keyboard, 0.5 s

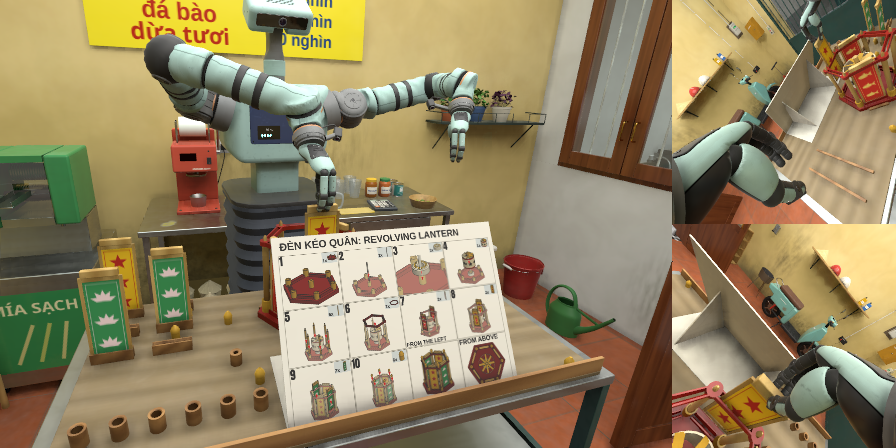R -18 215 732, 0 100 -3, 36 -3 -93, 7, tips 12 29 104, 18 49 105, 2 49 106. L 312 161 1030, 0 100 0, 12 0 99, 29, tips 12 -19 104, 17 -60 106, 3 -60 105. Base. Camera 510, 1 33 94, 100 -3 0

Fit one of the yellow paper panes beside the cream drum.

R> f12 s1 x7 L> x1
